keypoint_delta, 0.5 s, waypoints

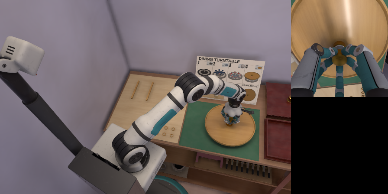R 317 1240 752, -1 100 0, -99 -1 -14, 28, tips 0 -21 145, 20 -7 146, 13 18 146, -13 19 146, -21 -6 146. Base. Camera 1352, -13 78 62, 99 17 0

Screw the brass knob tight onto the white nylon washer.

R500499501475500470526500531t500511495i484507491m489485491r508482490l515506492 B500500500
